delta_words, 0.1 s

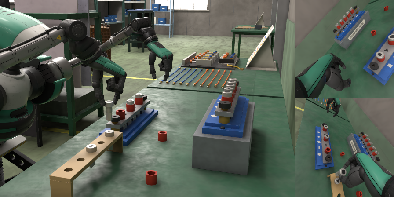R -105 259 941, -1 100 0, 84 1 54, 10, tips 15 28 124, 15 63 125, 7 44 65, -9 41 57, -21 40 52. L 48 274 1345, 0 100 -1, -79 0 62, 22, tips 15 -21 124, 15 -73 125, 7 -43 74, -10 -40 66, -21 -39 60. Base. Camera 410, 0 26 97, 100 0 0

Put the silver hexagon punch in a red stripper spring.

R right 9 up 1 away 51 tipaway 0 close 10t501516495i502485495m500500498r499501499l500501499 L right 0t500500500i500500500m500500500r500500500l500500500 B500500500
